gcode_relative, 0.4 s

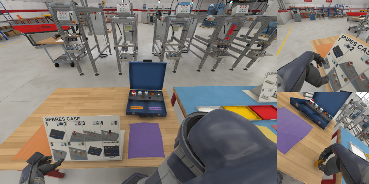R 99 -393 50, 4 6 -100, 85 -52 1, 10, tips 15 35 124, 24 60 125, 6 59 125, -10 41 57, -22 41 52. L 380 216 208, 47 -33 -82, -57 -82 0, 39, tips 15 -20 124, 24 -74 126, 6 -74 125, -10 -40 66, -22 -39 59. Base. Head -32 42. Camera 102 -45 704, 63 -39 -67, -53 -85 0

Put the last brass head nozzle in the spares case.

T1 G91 G1 X8.4 Y-0.5 Z35.8 A-1.0 B-1.5 C0.1 S0.0
T1 M100 (ring) -0.9 1.6 -1.5
T2 G91 G1 X0.0 Y0.0 Z0.0 A0.0 B0.0 C0.0 S38.9
